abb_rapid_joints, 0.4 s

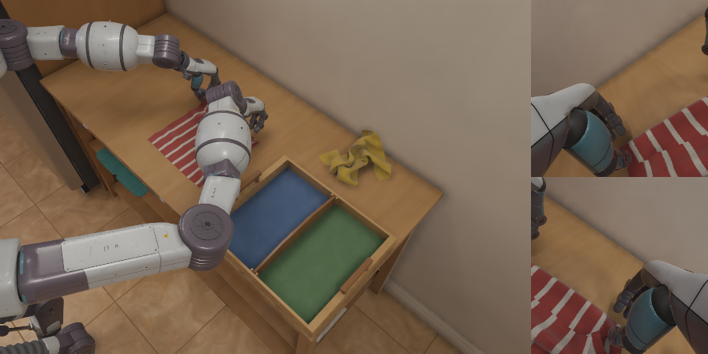R joints 103 29 -79 77 50 -66 51, 927 -83 51, -6 1 -100, 100 3 -6, 25, tips 21 36 153, 30 81 154, 6 80 155. L joints 110 34 -91 77 58 -59 52, 936 145 54, -5 0 -100, -100 2 5, 25, tips 21 -35 153, 30 -81 155, 6 -81 155. Torso joints 411. Base. Camera 292 -819 1114, 41 42 -81, 71 -70 -1
T_ROB_R: MoveAbsJ [102.7,28.6,-79.0,77.0,49.8,-66.2,51.0], vmax, fine, tool0;
T_ROB_R: g_MoveTo 24.5;
T_ROB_R: Set_thumb [21.1,35.6,153.3];
T_ROB_R: Set_index [29.8,80.6,154.5];
T_ROB_R: Set_middle [5.8,80.5,154.6];
T_ROB_L: MoveAbsJ [110.1,33.6,-90.9,76.8,57.6,-58.5,51.7], vmax, fine, tool0;
T_ROB_L: g_MoveTo 25.0;
T_ROB_L: Set_thumb [21.2,-35.5,153.5];
T_ROB_L: Set_index [29.9,-80.7,154.9];
T_ROB_L: Set_middle [5.6,-81.0,154.6];
Set_torso [410.5];
Set_base [0.0,0.0,0.0];

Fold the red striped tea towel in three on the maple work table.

T_ROB_R: MoveAbsJ [102.5,28.0,-80.6,75.5,48.8,-65.0,52.8], vmax, fine, tool0;
T_ROB_R: g_MoveTo 24.4;
T_ROB_R: Set_thumb [21.2,35.7,153.8];
T_ROB_R: Set_index [29.7,80.8,154.5];
T_ROB_R: Set_middle [5.8,80.7,154.7];
T_ROB_L: MoveAbsJ [109.5,32.3,-91.9,74.8,56.6,-58.0,53.3], vmax, fine, tool0;
T_ROB_L: g_MoveTo 24.6;
T_ROB_L: Set_thumb [21.5,-35.5,152.7];
T_ROB_L: Set_index [29.9,-80.9,155.0];
T_ROB_L: Set_middle [5.8,-80.9,155.0];
Set_torso [409.1];
Set_base [-0.1,0.1,0.0];
